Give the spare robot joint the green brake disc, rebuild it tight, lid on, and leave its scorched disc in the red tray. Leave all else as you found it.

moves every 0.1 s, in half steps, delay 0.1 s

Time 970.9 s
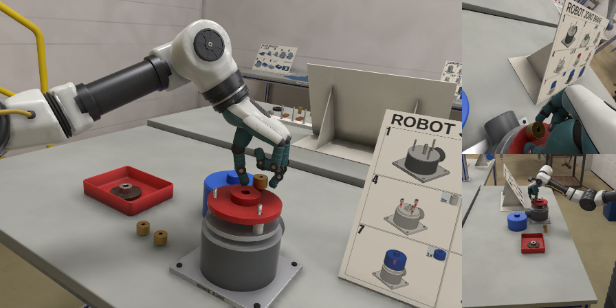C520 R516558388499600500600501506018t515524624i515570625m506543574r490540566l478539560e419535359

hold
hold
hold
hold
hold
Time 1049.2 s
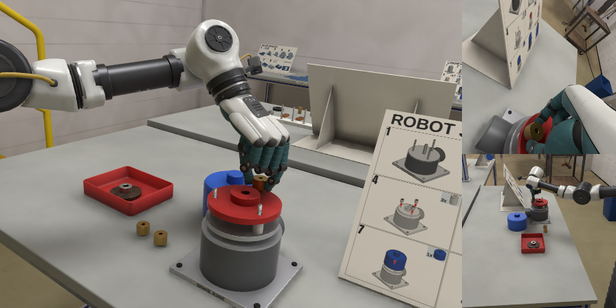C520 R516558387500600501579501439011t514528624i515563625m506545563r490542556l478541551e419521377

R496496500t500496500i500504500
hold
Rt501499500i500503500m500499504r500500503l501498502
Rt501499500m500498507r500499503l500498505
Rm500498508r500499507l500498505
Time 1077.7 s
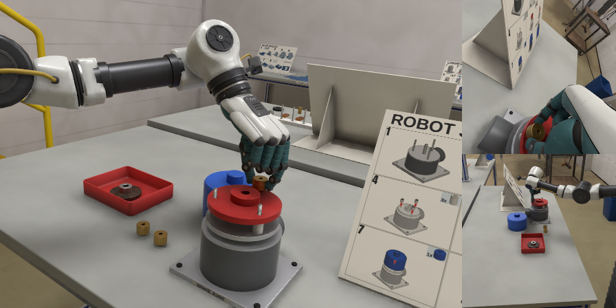C520 R517558388499600500579500439010t515530624i515565626m507545564r490542557l478542552e419520378

Rt500499500i500501500m500500499r500500499l500500499
Rt500497500i500503500
Rt500495500i500504500
Ri500504500
Rt500497500m500499503r500499502l500500501
Rt500498500m500500506r500499504l501497503
Rm499500506l502497504
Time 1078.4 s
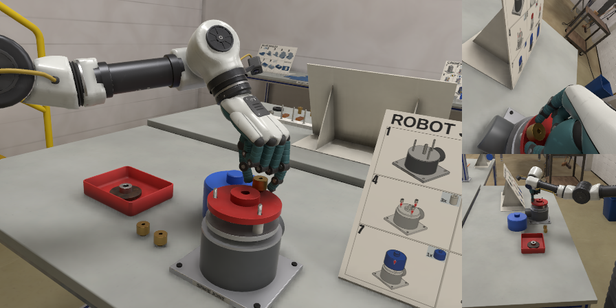C520 R516559388499600500579501439017t515525624i515570626m507545564r490542556l478542551e419520378

Rm499500506r500499506l501499504
Rm500500502l500500503
R496496498502484500500m500500502r500500504l500500502
R496496498502460500500m500500502r500500502l500500502
R496494496500444498500r500500502
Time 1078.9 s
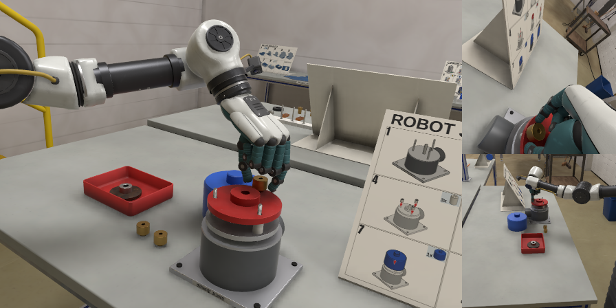C520 R517559388499600501581501441019t515524624i515570626m506544571r490540564l478539557e419521377

R496494498500430498500m500500502l500500502
R496494498500416500500m500500502
R496496498500404500500
R496494498502402500500
R496494498502422500500
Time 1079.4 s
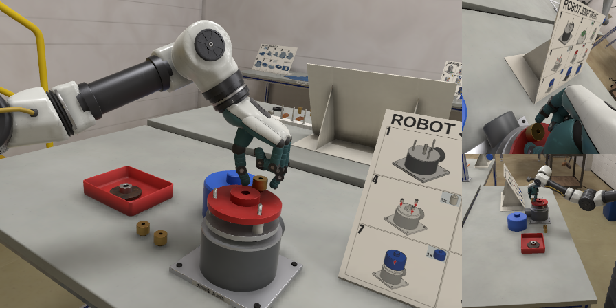C520 R516558388499600499600501501018t515524624i515570626m506544574r490540566l478539559e419534361

R496494498502458500500
hold
R496496500
hold
Rt500504501i500494500
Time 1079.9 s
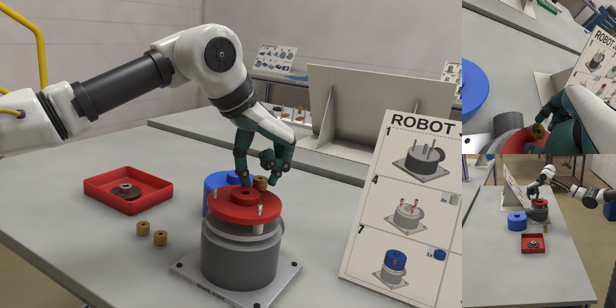C520 R516558389500600500593500536018t515524624i515570626m506544574r490540566l478539559e421533354

hold
Rt500504500i500494500
Ri500497499
Rt500505498i500493498m500500499r500500499
Rt500510497i501489496m500500497r500500497l501500497
Rt500509498i501490497
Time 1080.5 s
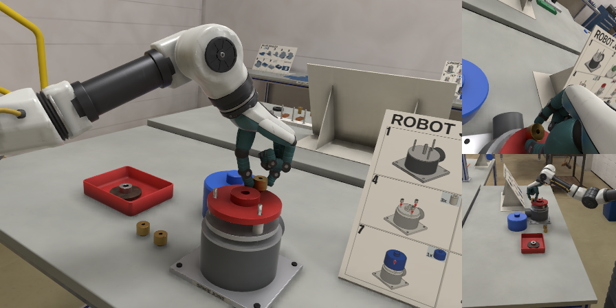C520 R516558388499600500593500536011t515529624i515565625m506544574r490540565l478539559e421533354

Ri502490497m500500497r500500497
Rm500500497r500500497l501501498
Rt501509498m500500497l501501498
R496494500500506500500i501489497m500500497r500500497l500501498
R496496500500538500500m500500497r500501497l500500498
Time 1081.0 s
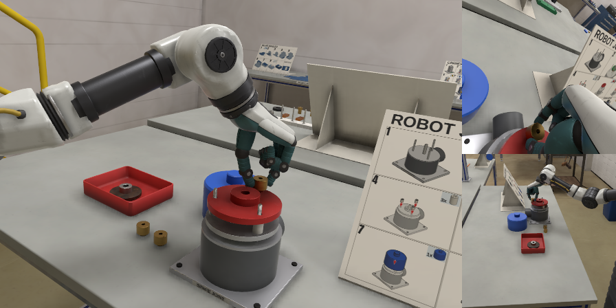C520 R516558388499600500593501536009t515530624i516564625m506544569r490540561l479540555e421533354

R496498500500572500500m500500497l500500498
R496498500500594500500t501510497i502489497m500500497r500501498l500500498
R496498500500598500500t502512496i502487496m500500497r500501498l500501498
R496496500498586498500
R496496500498574500500t503512497m500501498r500501499l500501499
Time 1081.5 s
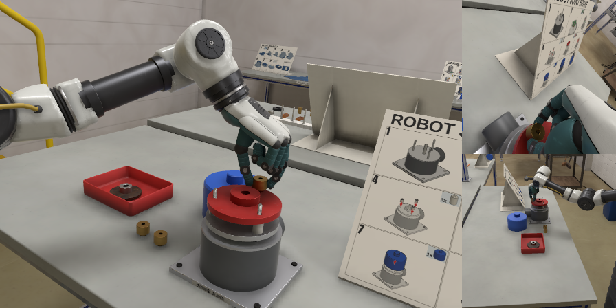C520 R516559388499600501596501472009t514530624i515564625m507544564r490541557l479541552e419532365

R494496501498564500500r499501499
R494496501498544500500
hold
hold
hold
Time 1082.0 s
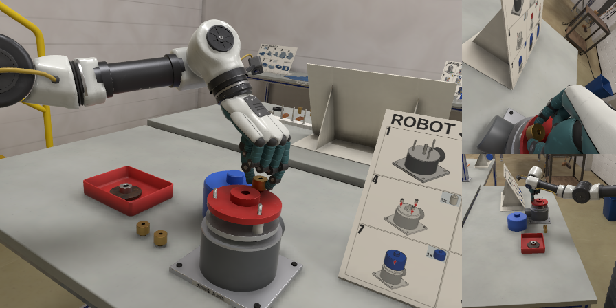C520 R517559388499600500579501439009t513530624i515563625m507545563r490542556l478541551e419519378

Rt503507498i501493498
Rt500501500i500499500
Rt500498500i500502500
R494496499t500496500i500503500
Rt500496500i500503500
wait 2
Rt501498500m500499505r500498503l501498502
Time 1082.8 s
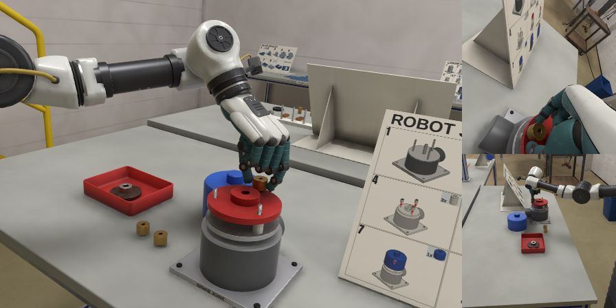C520 R516559388499600500579501439016t513526624i515568625m507545563r490542556l478541551e419520378

Ri500501500m500498507r500498506l501498505
Rm500498507r500500505l501498505
R496496498500492500500t501499500i500501500m500498504r500500503l500499503
R496496496502470500500m500499503r500500502l500500502
R494496497500450498500m500500502r500500502l500500502
